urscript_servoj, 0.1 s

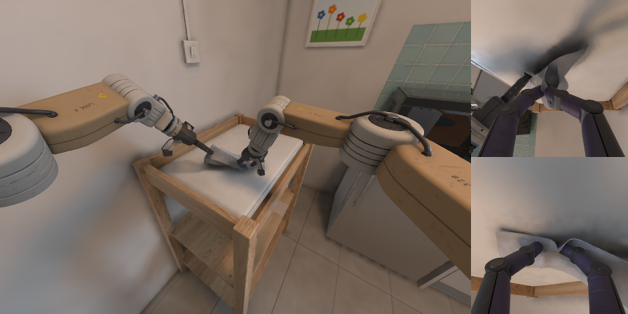R joints 102 11 -94 60 -70 -16 46, 628 -163 920, 55 1 -84, -2 100 -1, 18, tips 0 -17 147, 0 18 147. L joints 111 -4 -114 33 -43 41 5, 620 -3 1009, 31 -58 -75, 86 51 -5, 0, tips 0 1 142, 0 -11 149. Torso joints 416. Head -10 33. Camera 119 -16 1305, 82 -15 -55, -17 -98 0
servoj([1.7745, 0.1943, -1.6468, 1.0541, -1.2141, -0.2801, 0.8040]) # right
rq_move(218) # right
set_thumb([0.000, -0.017, 0.147]) # right
set_index([0.000, 0.018, 0.147]) # right
servoj([1.9309, -0.0705, -1.9815, 0.5786, -0.7481, 0.7166, 0.0869]) # left
rq_move(255) # left
set_thumb([0.000, 0.001, 0.142]) # left
set_index([0.000, -0.011, 0.149]) # left
set_torso([0.416])
set_head([-0.1754, 0.5776])

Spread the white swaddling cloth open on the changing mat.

servoj([1.7719, 0.1836, -1.6456, 1.0449, -1.2138, -0.2776, 0.8061]) # right
rq_move(242) # right
set_thumb([0.000, -0.010, 0.146]) # right
set_index([0.000, 0.012, 0.146]) # right
servoj([1.9312, -0.0709, -1.9828, 0.5768, -0.7475, 0.7190, 0.0868]) # left
set_thumb([0.000, -0.022, 0.128]) # left
set_index([0.000, 0.034, 0.115]) # left
